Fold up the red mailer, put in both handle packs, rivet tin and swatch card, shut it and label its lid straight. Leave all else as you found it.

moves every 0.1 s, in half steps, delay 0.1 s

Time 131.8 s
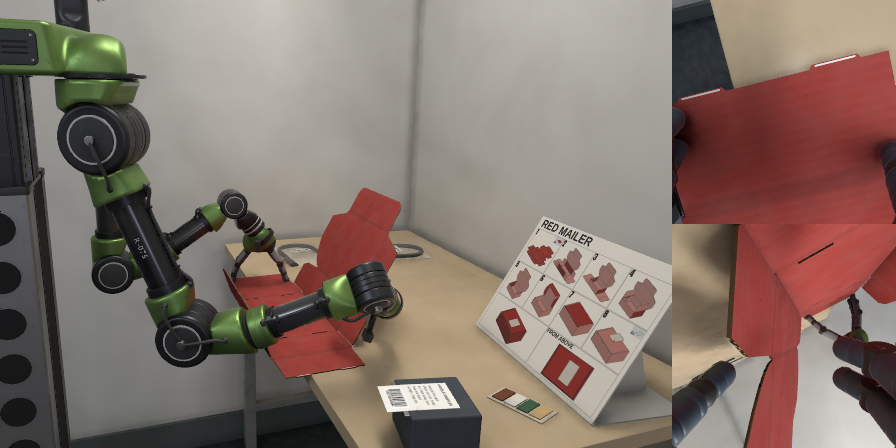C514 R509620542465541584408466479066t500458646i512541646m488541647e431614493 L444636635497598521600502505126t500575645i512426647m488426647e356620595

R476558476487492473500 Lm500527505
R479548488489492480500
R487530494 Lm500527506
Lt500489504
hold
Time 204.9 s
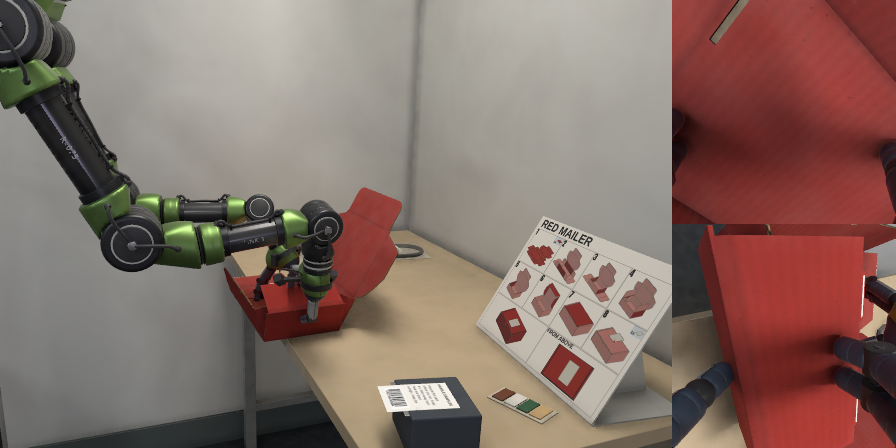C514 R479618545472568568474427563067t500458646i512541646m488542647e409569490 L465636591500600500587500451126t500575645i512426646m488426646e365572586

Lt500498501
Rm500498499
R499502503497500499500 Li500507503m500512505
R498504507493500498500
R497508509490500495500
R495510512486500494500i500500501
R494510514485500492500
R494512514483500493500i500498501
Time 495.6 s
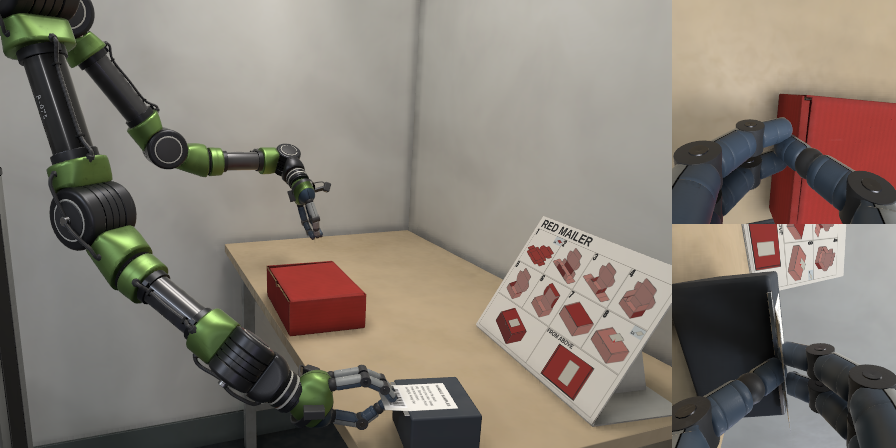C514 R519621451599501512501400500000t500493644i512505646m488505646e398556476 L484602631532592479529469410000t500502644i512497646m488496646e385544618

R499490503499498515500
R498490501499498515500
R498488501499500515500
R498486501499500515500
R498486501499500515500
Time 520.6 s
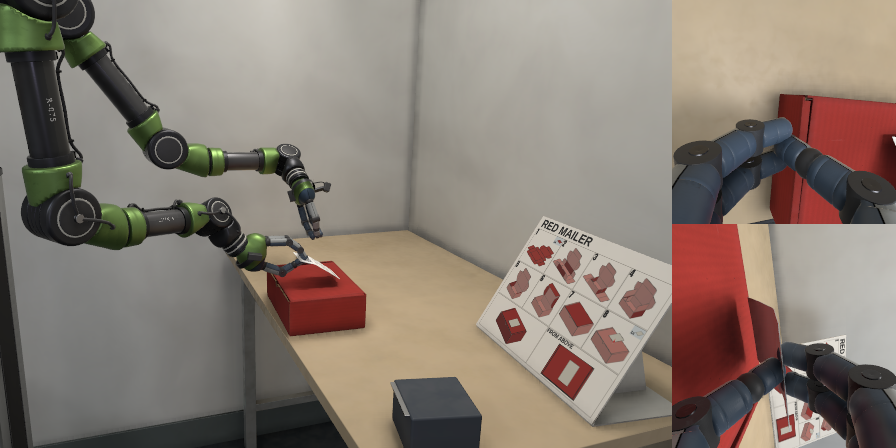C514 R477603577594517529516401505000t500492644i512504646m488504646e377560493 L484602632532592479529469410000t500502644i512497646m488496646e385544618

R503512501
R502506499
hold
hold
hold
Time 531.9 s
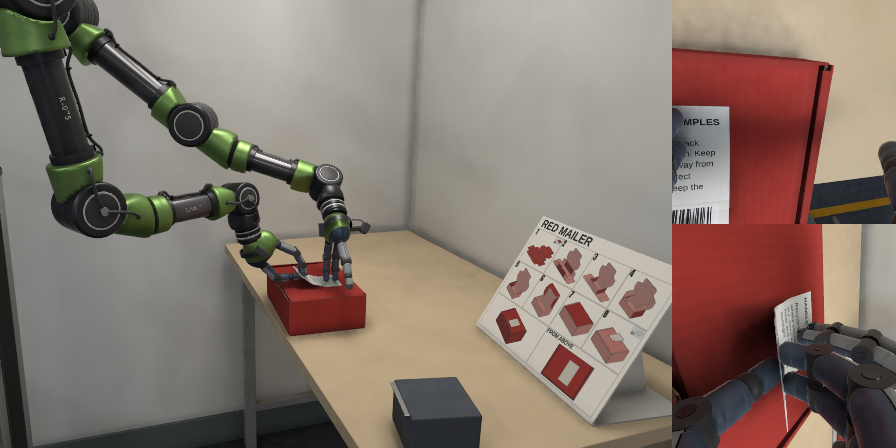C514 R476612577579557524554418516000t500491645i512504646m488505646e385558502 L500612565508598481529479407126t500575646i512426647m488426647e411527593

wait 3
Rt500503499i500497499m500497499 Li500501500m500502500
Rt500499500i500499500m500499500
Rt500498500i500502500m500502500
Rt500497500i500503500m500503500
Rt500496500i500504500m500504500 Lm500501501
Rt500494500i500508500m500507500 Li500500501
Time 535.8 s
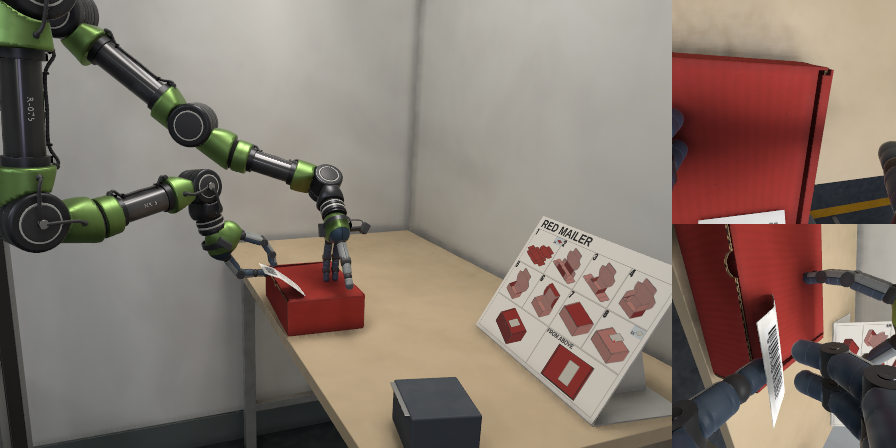C514 R459602558578557524555418517013t500483645i512513647m488513647e368560482 L500612565508598480529479407126t500575646i512426647m488426647e411527593

Ri500494500m500494500 L496452501i500501500
Ri500494500m500494500 L497444503i500499500m500499500
Rm500495500 L496444501
Rt500502499i500498499m500499499 L498452501
Rt500506498i500497498m500498498 L500464500
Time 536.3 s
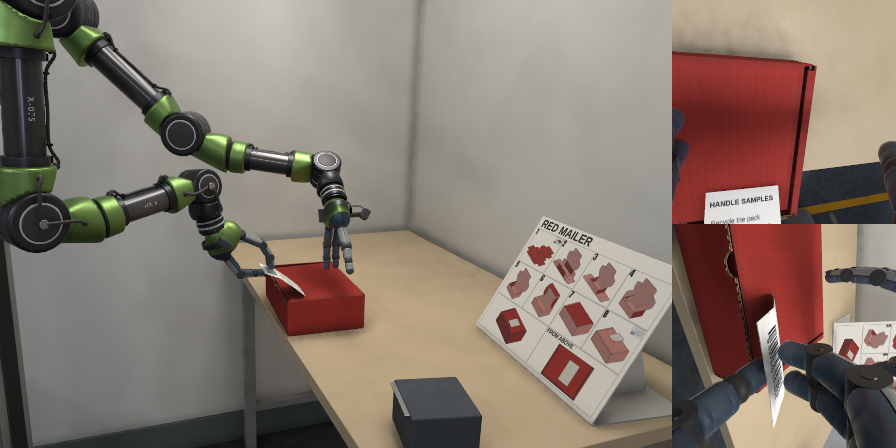C514 R458602558578557524554418517005t500483645i512504647m488506647e368560482 L500602566509597479529478407126t500575646i512426647m488427647e406533594

Rt500509497i500496497m500496497 L500478500
hold
Rt500505498i500496498m500496498
Rm500496499
hold
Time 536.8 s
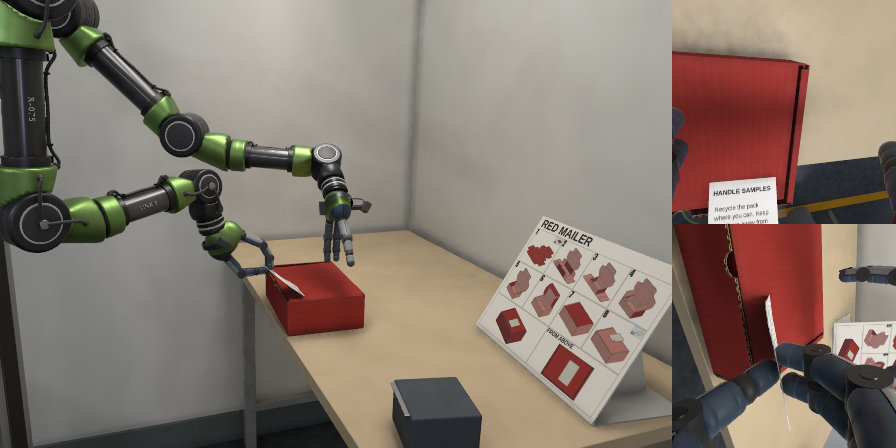C514 R459603558578557524555418517000t500489643i512503645m488504645e368560482 L500599566508597479529478407126t500575646i512426647m488426647e405533594

hold
R498498501501500497500t500504499 L498498501
R496498499502500493500
R494496500504502486500
R493496498507502481500i500495498
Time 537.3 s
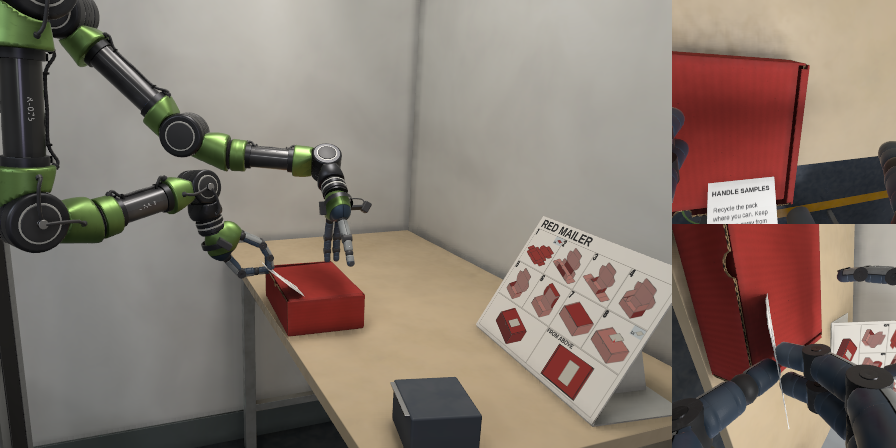C514 R459602558580555525553417517000t500489644i512502645m488504645e368559482 L500599566508597479529478407126t500575646i512426647m488426647e405533594

R494496500508502479500
R493496498507500477500m500496498
R496498499507500475500
R496498501507500475500t500505498
R498500501509500474500
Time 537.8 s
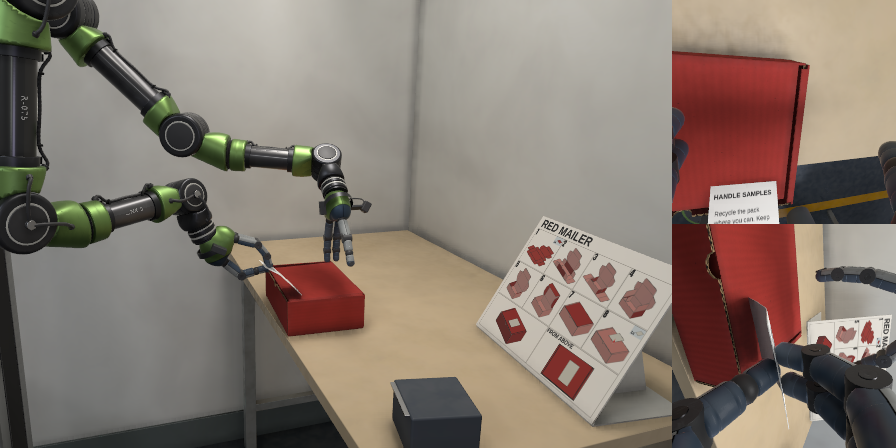C514 R458601558587541526539409512000t500489644i512502645m488504645e365559477 L500599566508597479529478407126t500575646i512426647m488426647e405533594

R499498504509500476500
R502500506507500477500
R504500507507500477500
R505500509506500479500
R507500510
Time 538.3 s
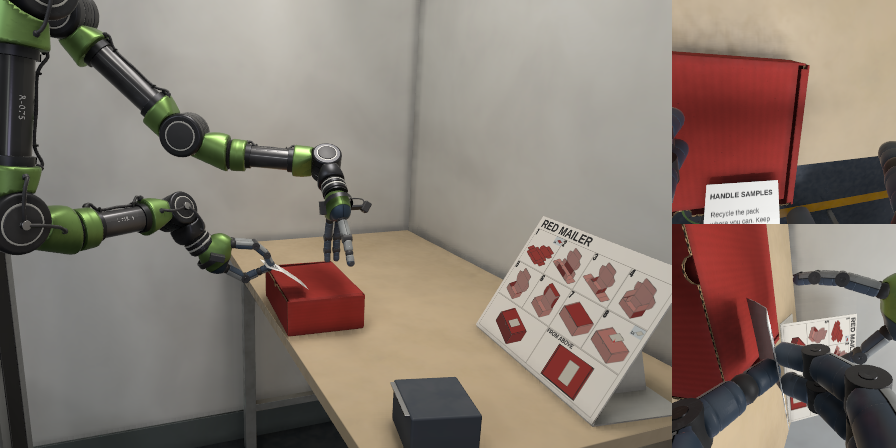C514 R459601559593524528523403507000t500489644i512502645m488504645e364558474 L500599566508597479529478407126t500575646i512426647m488426647e405533594

R506498513
R506500513
R506500513
R506500513501500497500
R506498513
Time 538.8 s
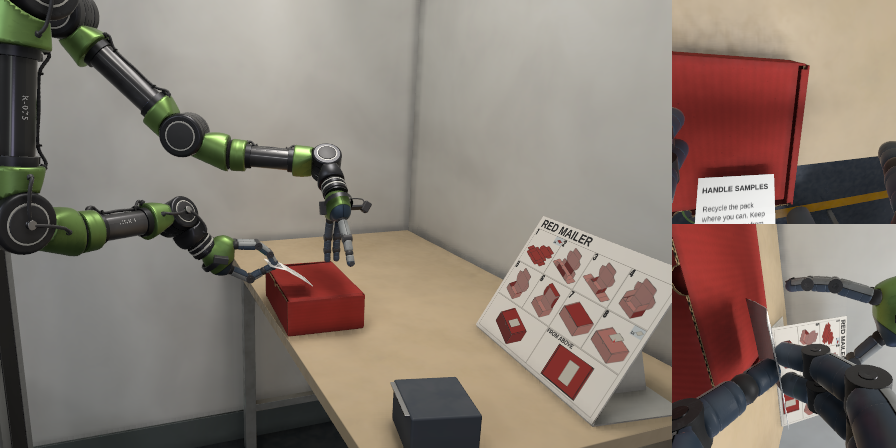C514 R461601562594520528519402505000t500489644i512502645m488504645e365559476 L500599566508597479529478407126t500575646i512426647m488426647e405533594

R506500513
R506500513
R508500512
R508500512
R508500512
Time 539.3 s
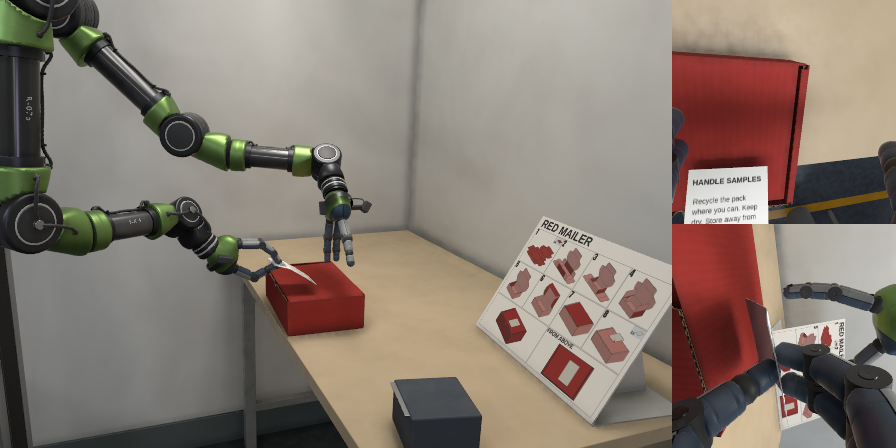C514 R463601564594519528518402505000t500489644i512502645m488504645e367559478 L500599566508597479529478407126t500575646i512426647m488426647e405533594

R506500513
R506500511
R506500511499500498500
R508498512
R508498512
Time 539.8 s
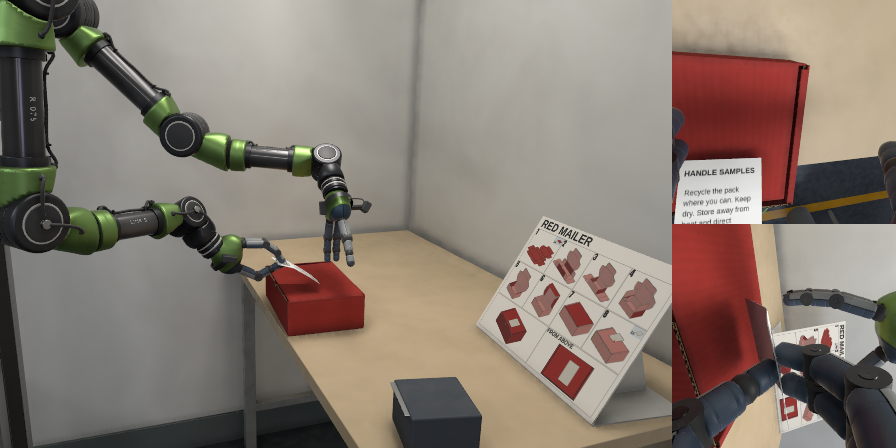C514 R465602567594518528518402505000t500489644i512502645m488504645e369559481 L500599566508597479529478407126t500575646i512426647m488426647e405533594

R508498512
R508500512
R508500512
R508500512
R506500513
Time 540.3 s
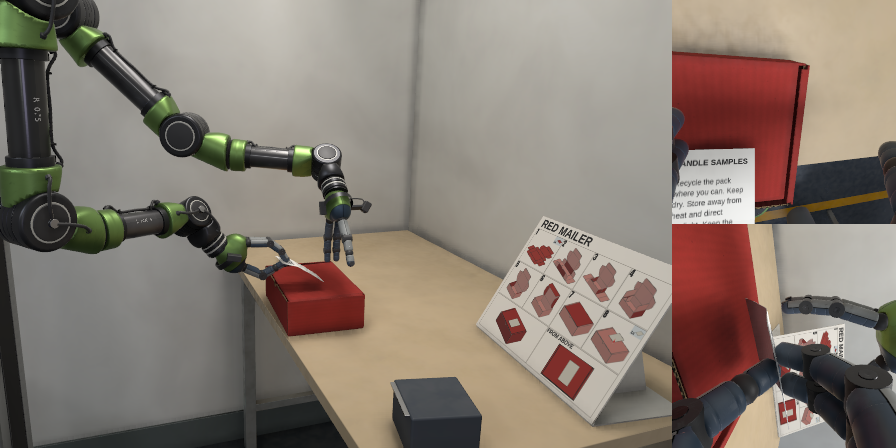C514 R467602569594518528517402505000t500489644i512502645m488504645e370560483 L500599566508597479529478407126t500575646i512426647m488426647e405533594

R506500511502500499500
R507500510
R507500510
R510500511499500498500
R508500512
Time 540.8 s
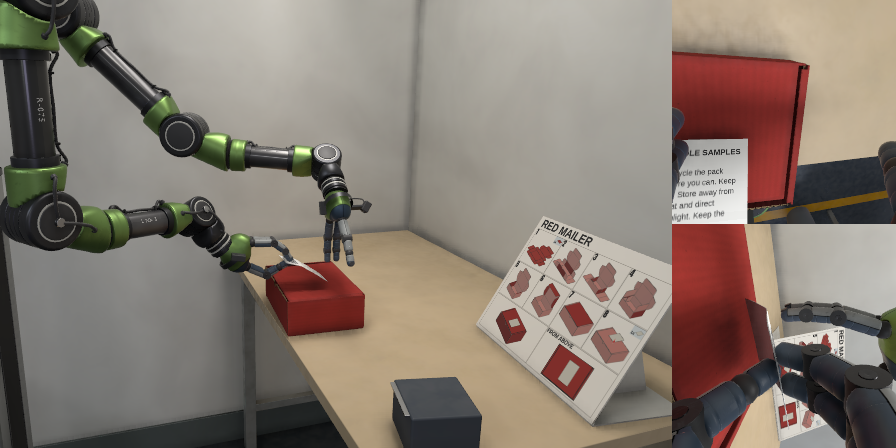C514 R469602571594518528517402505000t500489644i512502645m488504645e372560485 L500599566508597479529478407126t500575646i512426647m488426647e405533594

R509500510
R507500510
R509500510i500496499
R509500510
R509502510
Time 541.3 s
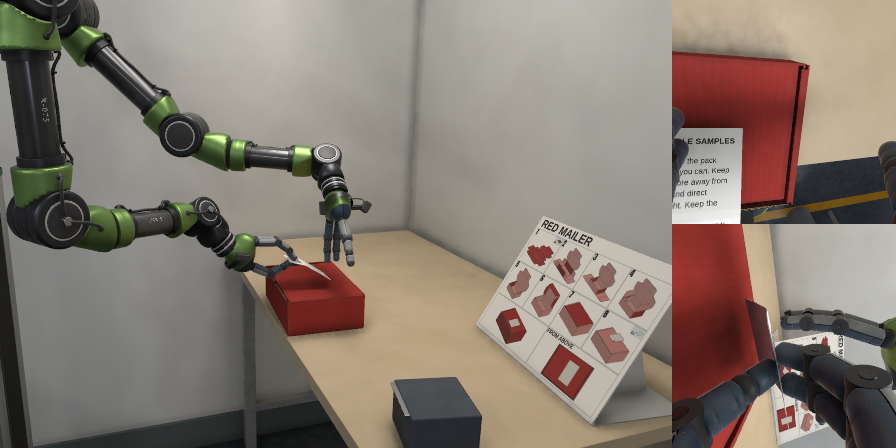C514 R471602574594517528516401505000t500489644i512502646m488503645e374560489 L500599566508597479529478407126t500575646i512426647m488426647e405533594

R509502510
R509502510
R509500510
R509500510
R509502510
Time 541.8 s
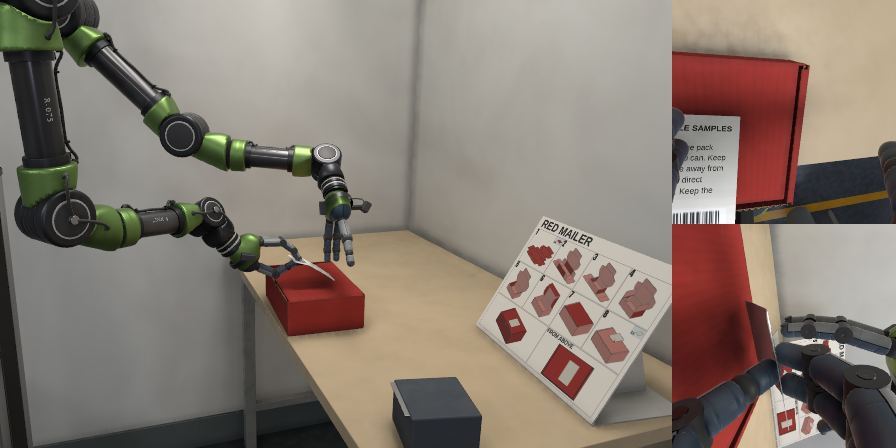C514 R473603576595517528516401505000t500489644i512502646m488503645e375560491 L500599566508597479529478407126t500575646i512426647m488426647e405533594

R509502508
R509502508
R509502508
R507502508
hold
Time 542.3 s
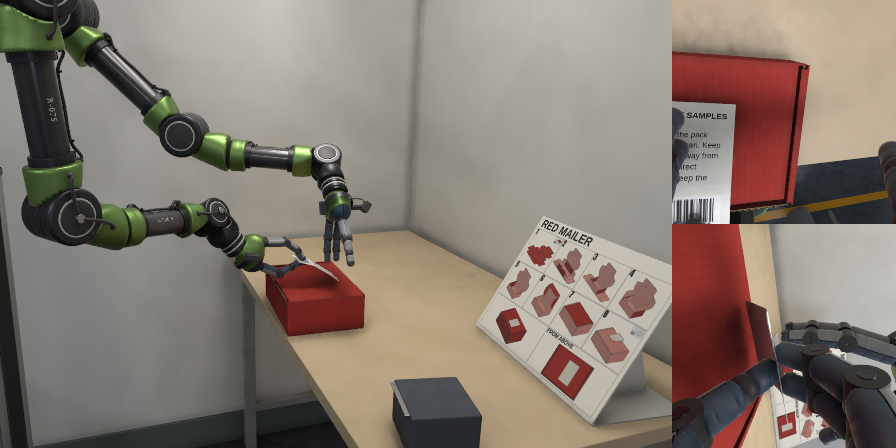C514 R476604577594517528516401505000t500489644i512502646m488503645e377560493 L500599566508597479529478407126t500575646i512426647m488426647e405533594

hold
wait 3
R499500496503500501500 L496500499
R498504494506498504500 L496502499
R499506492507498508500 L494506500
R498508492506498511500 L493508498
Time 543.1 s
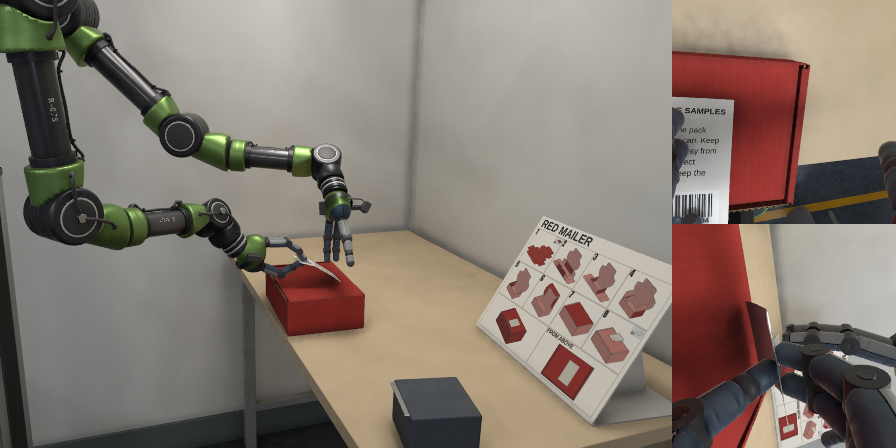C514 R476604577594518529518402503000t500489644i512502646m488503645e377560493 L500600566508597479529478407126t500575646i512426647m488426647e405533594

R496510495502500514500 L491510499
R495510497499500515500 L491510499
R496508499495500518500 L491510499499500498500
R496506499493500519500 L491510499
R496506499493500519500 L491510499501500497500
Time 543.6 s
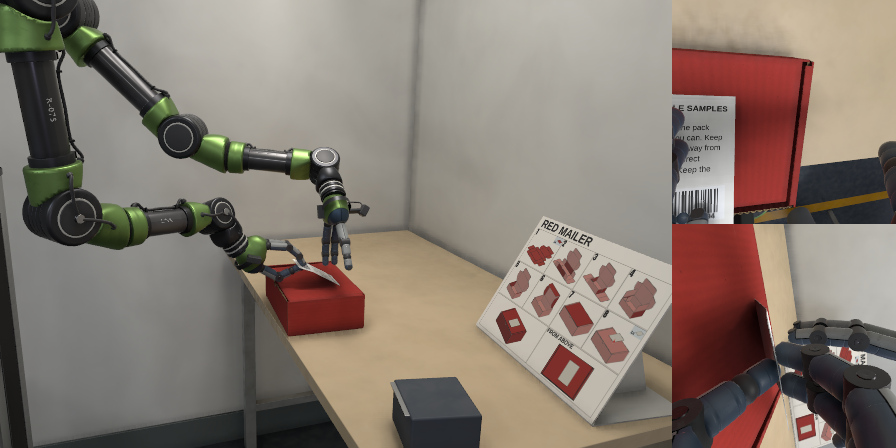C514 R476607576592526529527404503000t500489644i512502646m488503645e377560493 L499602566509597479529477407126t500575646i512426647m488426647e404534593

R496506499493500519500 L491510499
R496506501495500516500 L491508497
R498504501495500516500i500495498 L491508497
R498504501495500516500 L491508497
R500504500493500519500 L491510499
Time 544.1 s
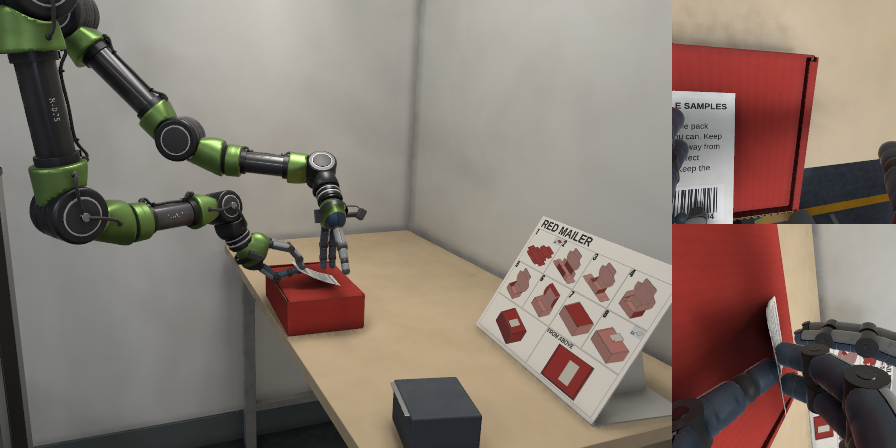C514 R475608577588539528539408507000t500489644i512502646m488503645e379559495 L498604565510597480529478407126t500575646i512426647m488426647e403535593

R500504500493500519500 L489510497
R500504500493500519500 L489510497
R500506500495500518500 L489508497
R500506500495500518500 L491508497
R500506500495500518500 L491508497
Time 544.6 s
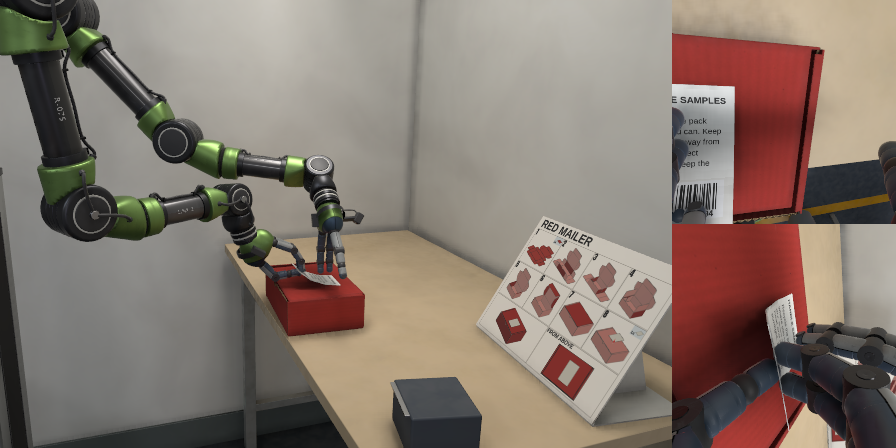C514 R475610576582552526551414511000t500489644i512502646m488503645e382559499 L496606565509597480529478407126t500575646i512426647m488426647e401537593

R501506502493500517500 L489508497
R500504500494500514500 L489506499
R501502502495500512500 L491504499
hold
hold
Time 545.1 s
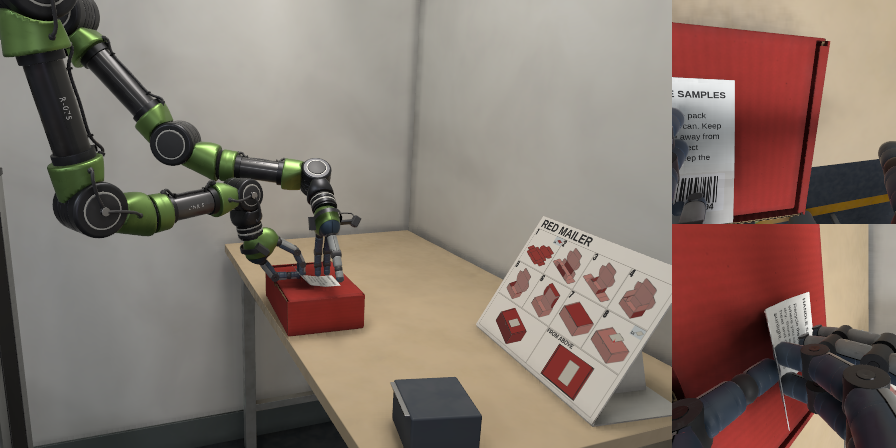C514 R476611577575562524561422514000t500489644i512502646m488503645e386558502 L495608564509597480529478407126t500575646i512426647m488426647e400538593

hold
hold
hold
L498506501
L498518501
L498528501
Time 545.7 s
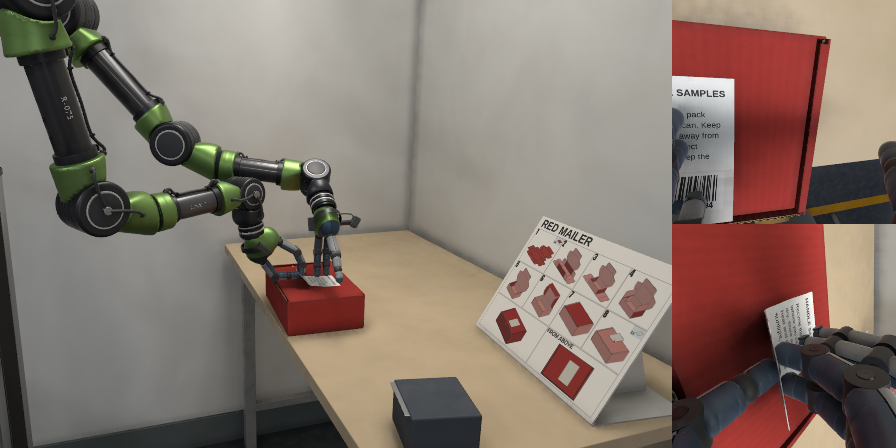C514 R476612577574563524561422514000t500489644i512502646m488503645e386558502 L495609564510597480529478407126t500575646i512426647m488426647e400538593

L497534499
L497530499
L494528500m500501500
Rt500507497m500497499 L492520502
Ri500496498m500498500 L492516502
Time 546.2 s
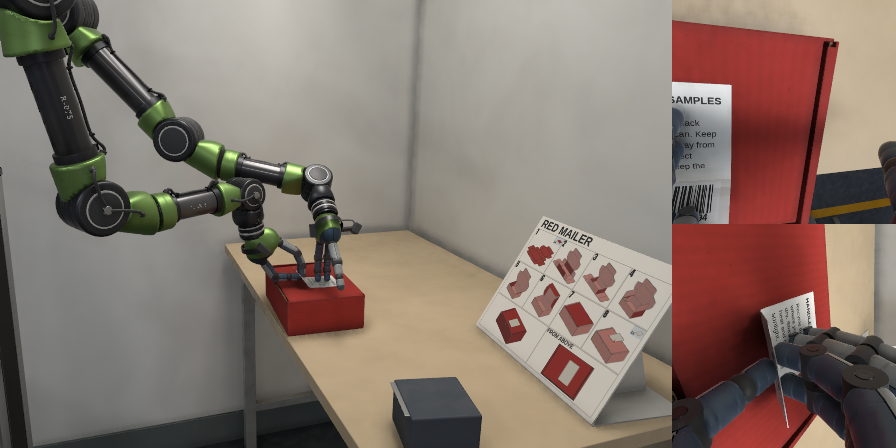C514 R476612577574563524561422514000t500487645i512501646m488503645e387558503 L495612564509598482530480407126t500575646i512426647m488424646e403535592

Lm500503501
L492516502i500500499
Rt500508497
Rm500497499 L492518502m500503501
Lm500503502
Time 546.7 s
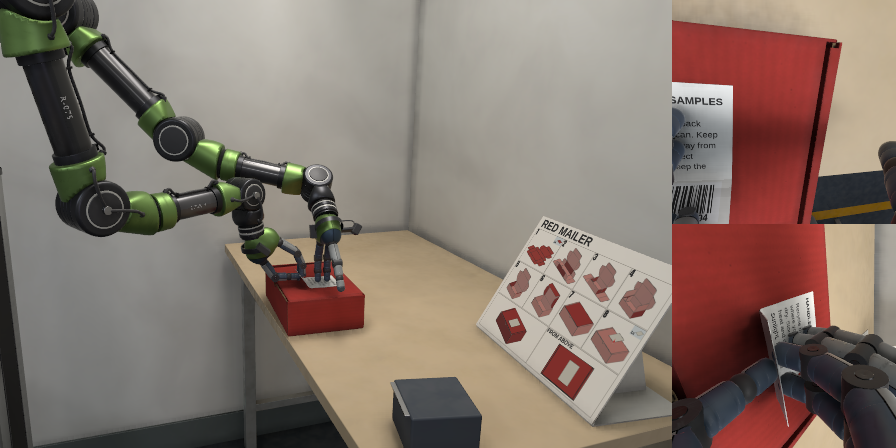C514 R476612577574563524561422514000t500487645i512501646m488503646e387558503 L495613564508598483530481406126t500575646i512426647m488425646e403535592

Lm500504502
Ri500495497
hold
hold
Lm500505502
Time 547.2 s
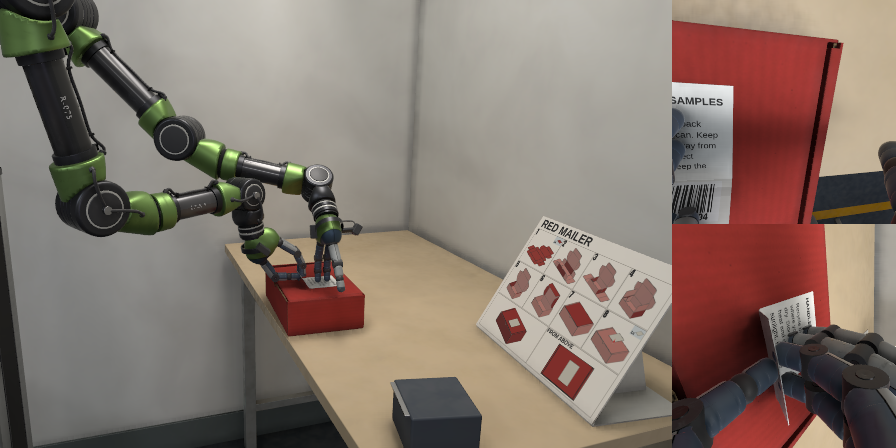C514 R476612577574563524561422514000t500488645i512501646m488503646e387558503 L495613564508598483530482406126t500575646i512426646m488425646e403535592

L492518502i500499500
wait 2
Lm500505503
Li500499500m500506503
hold
L490518503490502495500
hold
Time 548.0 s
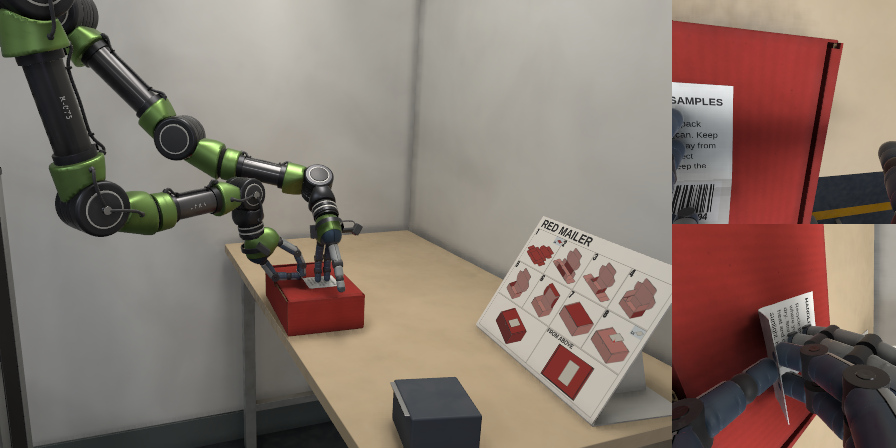C514 R476612577574563524561422514000t500488645i512502646m488503646e387558503 L495613564508598484530482406126t500575646i512425646m488425646e403535592

Lm500507503
hold
Rt500506498i500496499
R496498499t500502499i500499499m500499499 Li500501501
Rt500499500i500501500m500501500
R496498499t500498500i500502500m500502500 Lm500507502
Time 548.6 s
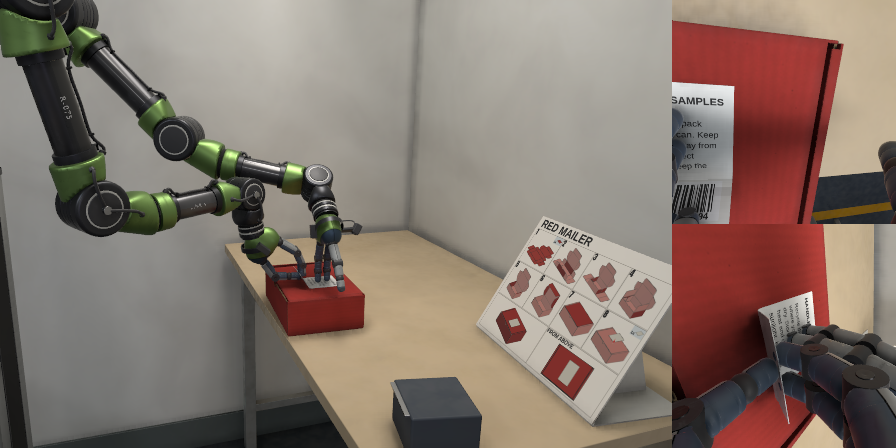C514 R476612577574563524561422514000t500488645i512502646m488503646e387558503 L495613564508598483530482407126t500575646i512425647m488425647e403535592

R496498499t500497500i500504500m500504500
R496498499t500496499i500505500m500505500 Lm500507502
Rt500493500i500513501m500512501
Rt500493500i500512501 Li500501500
R496500501t500494500 Lm500508503
